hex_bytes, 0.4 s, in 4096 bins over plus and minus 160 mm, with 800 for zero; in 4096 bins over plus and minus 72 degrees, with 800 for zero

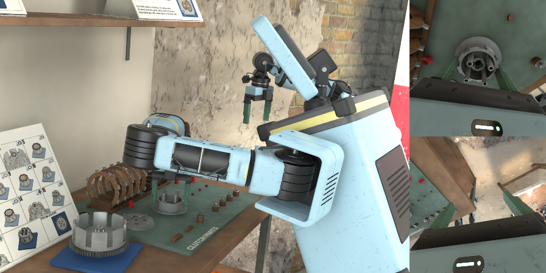R 222 379 1901, 0 100 0, 67 0 74, 110. L -54 563 1485, 0 100 0, 100 0 -10, 81. Base. Camera 602, 2 24 97, 100 -9 0

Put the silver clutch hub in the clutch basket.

80080080080080080000073F7B963880080080059A800800800
